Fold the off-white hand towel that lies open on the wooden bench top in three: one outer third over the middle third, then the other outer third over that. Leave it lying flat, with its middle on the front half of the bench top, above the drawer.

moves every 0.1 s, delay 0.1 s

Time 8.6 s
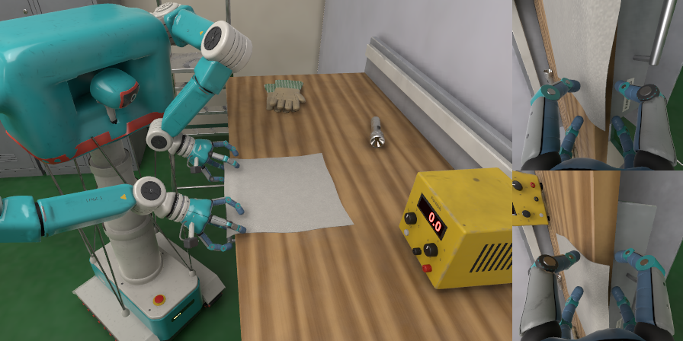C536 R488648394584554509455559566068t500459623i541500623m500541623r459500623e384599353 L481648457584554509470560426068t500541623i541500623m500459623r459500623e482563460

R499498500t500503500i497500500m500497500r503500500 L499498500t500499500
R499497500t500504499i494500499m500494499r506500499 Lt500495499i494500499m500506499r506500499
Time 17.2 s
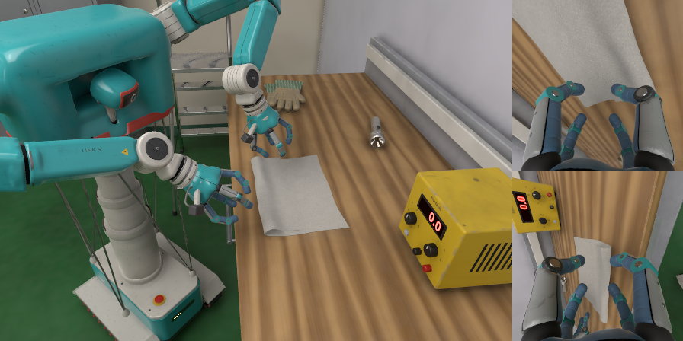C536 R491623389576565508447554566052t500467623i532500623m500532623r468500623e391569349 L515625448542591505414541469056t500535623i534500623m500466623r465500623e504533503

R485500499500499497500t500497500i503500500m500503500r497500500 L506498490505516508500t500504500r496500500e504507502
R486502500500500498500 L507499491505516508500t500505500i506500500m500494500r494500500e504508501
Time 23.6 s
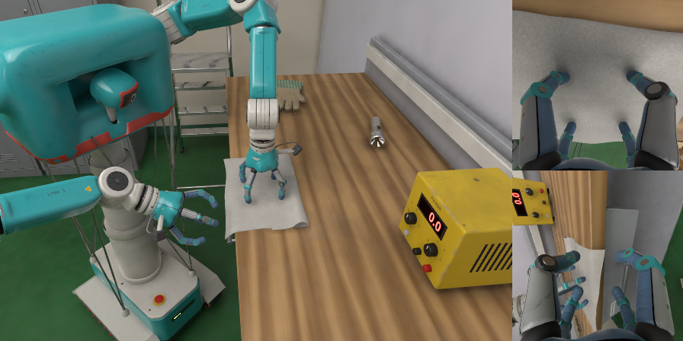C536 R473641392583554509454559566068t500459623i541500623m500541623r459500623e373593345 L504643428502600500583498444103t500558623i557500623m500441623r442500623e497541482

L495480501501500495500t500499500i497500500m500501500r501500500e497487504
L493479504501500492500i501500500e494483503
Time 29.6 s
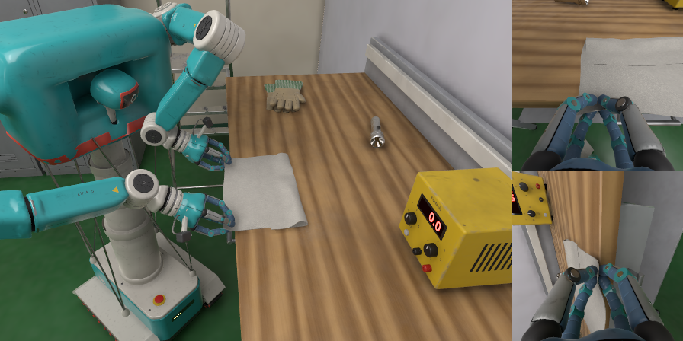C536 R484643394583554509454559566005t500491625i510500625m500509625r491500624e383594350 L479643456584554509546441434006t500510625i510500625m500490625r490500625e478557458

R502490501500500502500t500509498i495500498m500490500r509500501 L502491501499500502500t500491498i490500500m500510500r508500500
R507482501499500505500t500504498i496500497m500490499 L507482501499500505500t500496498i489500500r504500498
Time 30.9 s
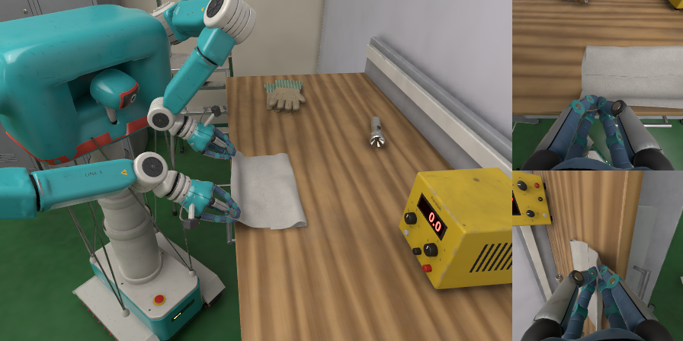C536 R490634394577564508448554565000t500494625i508500628m500507628r493500626e394576352 L485633456577564508552445435000t500505624i508500626m500492626r494500627e489542471

R528486503499500509500 L528487503499500508500e521478535
R528494502499500508500 L528495503500500507500
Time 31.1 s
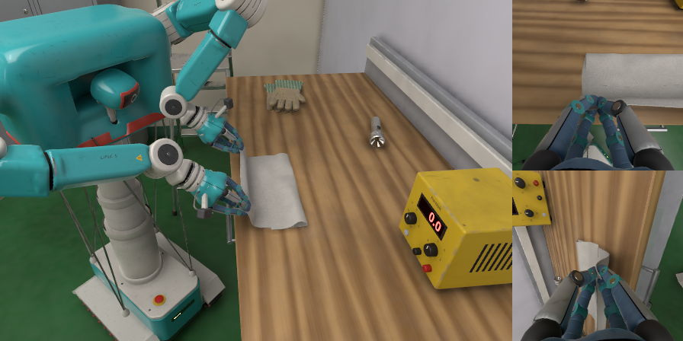C536 R497630395572569508444551565000t500494625i508500628m500507628r493500626e401569357 L491630457572569508556449435000t500505624i508500626m500492626r494500627e494537479

R529500503499500506500 L529501503500500506500
R528507503499500504500 L529508503499500505500
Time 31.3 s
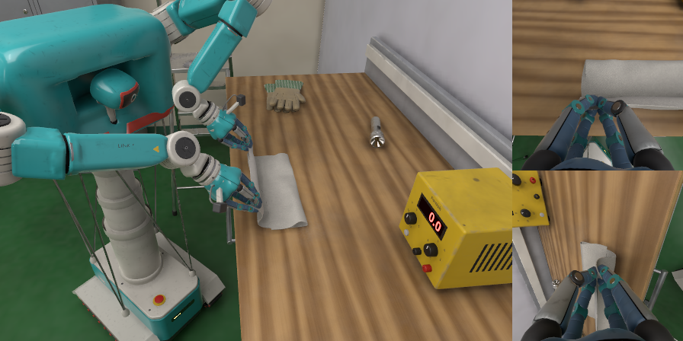C536 R503630396568573508441548565000t500494625i508500628m500507628r493500626e407568363 L497629458568573508559452435000t500505624i508500626m500493626r494500627e498536486

R526512502499500503500 L527512503499500504500
R523514502500501503500 L523514503
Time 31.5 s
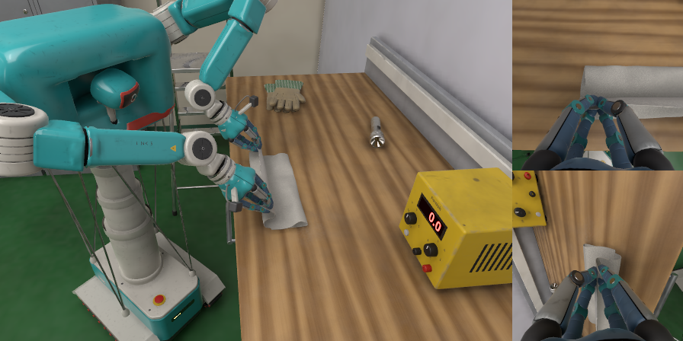C536 R509632397566575507439547564000t500494625i508500628m500507628r493500626e412570368 L504632458566575507560453435000t500505624i508500626m500493626r494500627e501537491

R520514502 L519514503500500501500
R514512501 L514512502
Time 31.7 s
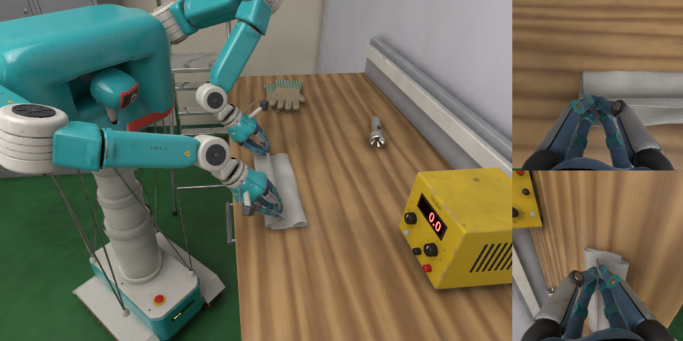C536 R513635397564576507439545565000t500494625i508500628m500507628r493500626e414572371 L508634459565576507561454435000t500505624i508500626m500493626r494500627e502538492

R508508501 L509508501
R503504501
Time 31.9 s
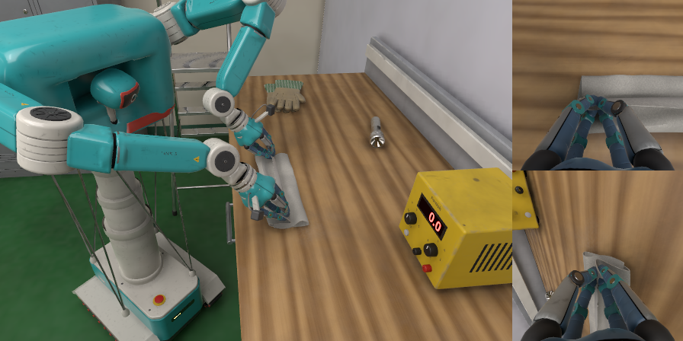C536 R517638397564576507439545565000t500494625i508500628m500507628r493500626e416576376 L512638459564576507561455435000t500505624i508500626m500493626r494500627e504541493

L500500501
R500502500
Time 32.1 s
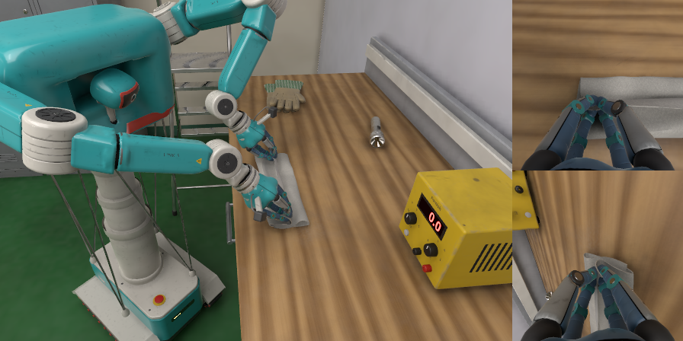C536 R518638398564576507439545565000t500494625i508500628m500507628r493500626e417576376 L512639459564576507561454435000t500505624i508500626m500493626r494500627e504542493

hold
hold
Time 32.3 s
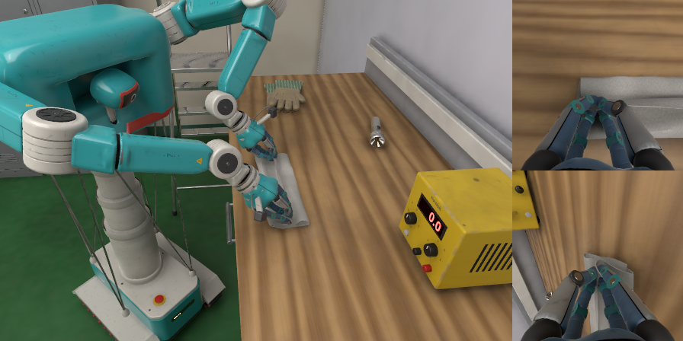C536 R518638398564576507439545565000t500494625i508500628m500507628r493500626e417576376 L512639459564576507561454435000t500505624i508500626m500493626r494500627e504542493

R500502500t500516491i474500485m500475485 L500498500t500485491i478500486m500523486r523500486
R501501500t500512493i480500488m500481488r517500489 L501498500t500489494i483500490m500517490r517500490
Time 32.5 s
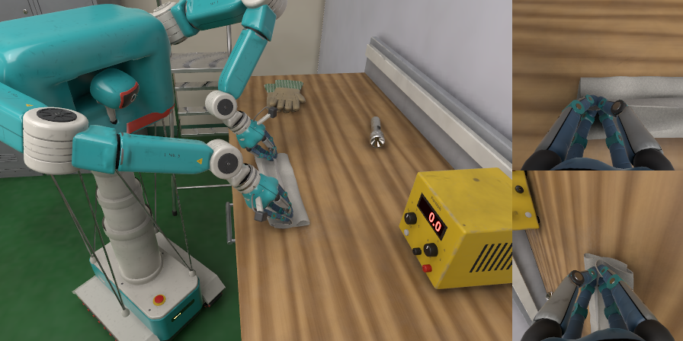C536 R518638398564576507439545565000t500494625i508500628m500507628r493500626e417576377 L512639459564576507561454435000t500505624i508500626m500493626r494500627e504542493

R502501500t500500497i495500494m500496494r503500495 Lt500500497i496500495m500504495r503500495
R502500501t500500498i498500495m500499495r501500497 L501497501t500501498i498500497m500501497r500500496
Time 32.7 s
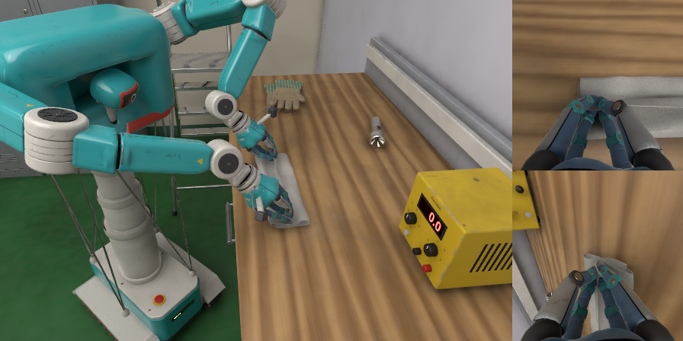C536 R518638397564576507439545565000t500494625i508500628m500507628r493500626e417576377 L512639459564576507561454435000t500506625i508500626m500492626r494500627e504542493

R501499501t500492499i506500495m500507496r493500498 Lt500509498i507500497m500493497r491500496
R501497501t500497499i500500495m500502496r498500498 L500496500t500504499i502500498m500499497r497500496
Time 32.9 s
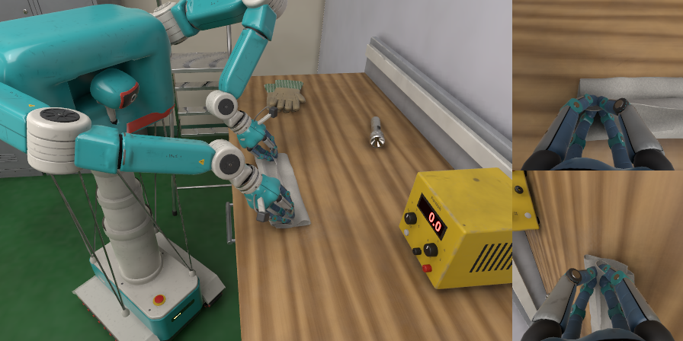C536 R519639397564577507439545565003t500493623i510500626m500509625r492500624e417577378 L513638459564576507561454435004t500508623i509500624m500491625r491500625e504541493

R500495501t500489499i508500495m500509496r491500498 L499495500t500510500i509500499m500491498r491500497
R500494501t500496500i504500500m500505500r495500500 L499494500t500505500i506500500m500494500r494500500e498494500
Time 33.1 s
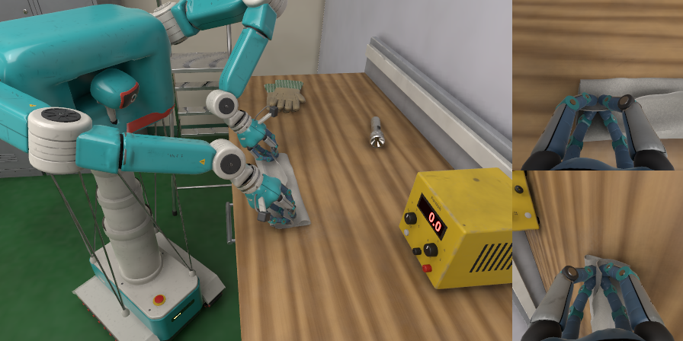C536 R519638398564577507439545565009t500489623i511500622m500511622r489500623e418576378 L513638459564576507561454435010t500512622i511500622m500489622r488500622e504541494

R500489500t500494501i507500502m500507502r493500501 L499491501t500506501i507500501m500493501r494500502e498491502
R499484500499500501500t500495501i506500502m500506502r494500501 L499486501500500501500t500504501i506500501m500495501r495500502e498490505
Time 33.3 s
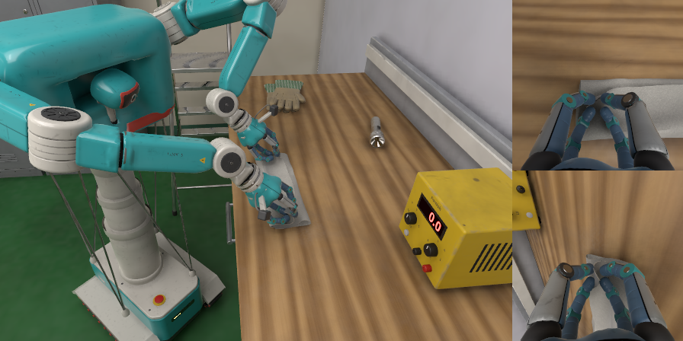C536 R519637398564577507439545565018t500484623i515500622m500516622r485500622e418576378 L513636459564576507561454435019t500517623i516500622m500484622r484500622e503539494

R499478501t500496500 L500479500r496500501e499484511
R500475501500500501500 L500477501499500502500t500502500e497483512
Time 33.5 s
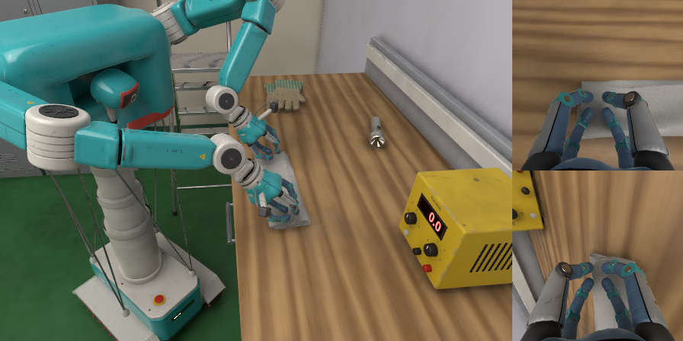C536 R519633398563577506438545565025t500481623i519500623m500519623r481500623e418573377 L513633459564577507562455435025t500519623i519500623m500481623r481500623e503536496

R499483500m500501500 L499484500i501500500e498489508
R499494501
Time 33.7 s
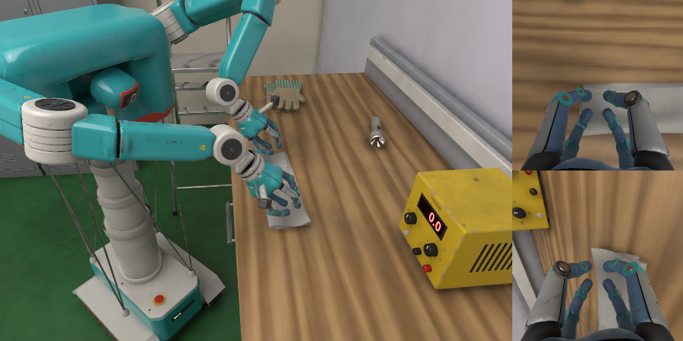C536 R520628398563577507438545565027t500480623i520500623m500521623r480500623e418570377 L513628459563578506562455436027t500520623i521500623m500480623r480500623e502533498

hold
hold
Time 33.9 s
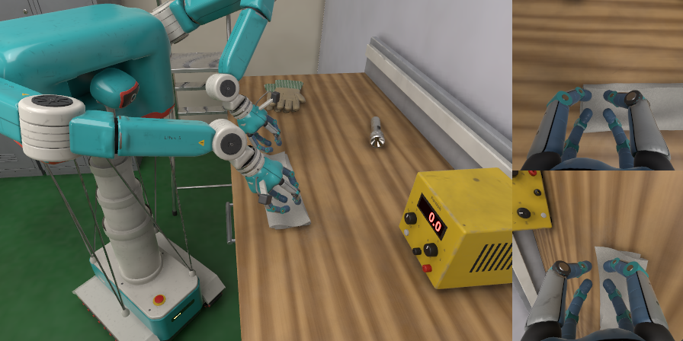C536 R519628398563578507438544565027t500480623i520500623m500521623r480500623e418570377 L512628459562578506562455436027t500521623i521500623m500480623r479500623e503533498

hold
hold
hold
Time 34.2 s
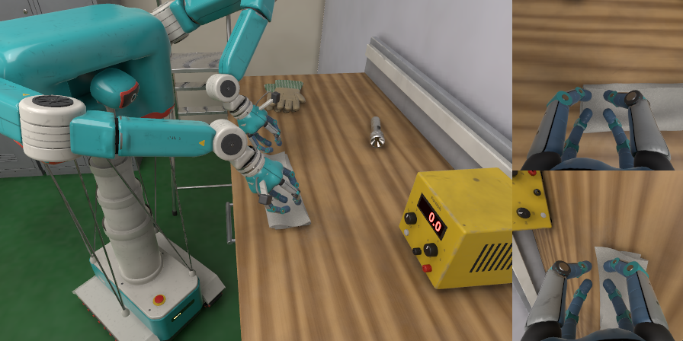C536 R519628398563578507438544565027t500480623i520500623m500521623r480500623e418570377 L513628459562578506562455436027t500521623i521500623m500480623r479500623e502533498

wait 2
R508505498500500497500t500502499i498500499m500497499r502500499 L507504505t500498499i497500499m500503499r504500499
R517511495500500494500t500505498i493500497m500492497r508500497 L514510509t500494498i491500497m500508497r509500497e510512512
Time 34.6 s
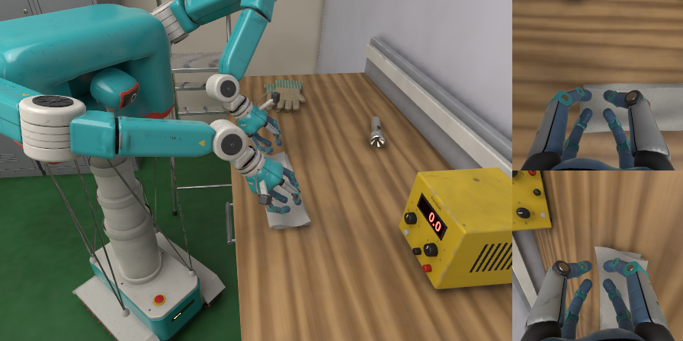C536 R521629397564577507439546565027t500480623i520500623m500520623r480500623e418572378 L514629460563578507562455436026t500520623i520500623m500480623r480500623e503533499

R517514496501500495500t500501500i499500500m500499500r501500500 L515513509t500499500i499500500m500501500r501500500e511515512
R513513498501500496500t500502500i496500499m500496499r504500499 L512513506t500497499i496500498m500504498r504500498e509516508
